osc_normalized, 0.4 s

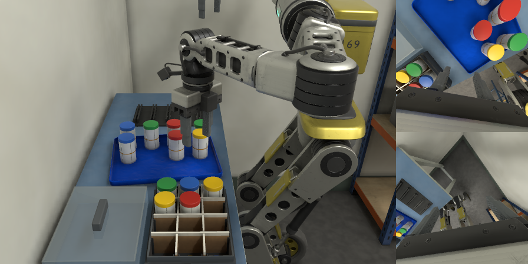R 331 -304 267, 0 0 -100, -34 -94 0, 110. L 288 327 117, 0 1 -100, -59 -81 -1, 54. Base. Camera 191 1054 533, 11 -87 -48, -99 -13 1

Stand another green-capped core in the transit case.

[0.000, 0.000, 0.000, 0.000, 0.000, 0.000, -1.00, 0.035, -0.539, 0.002, 0.000, 0.000, 0.000, 0.01, 0.000, 0.000, 0.000]
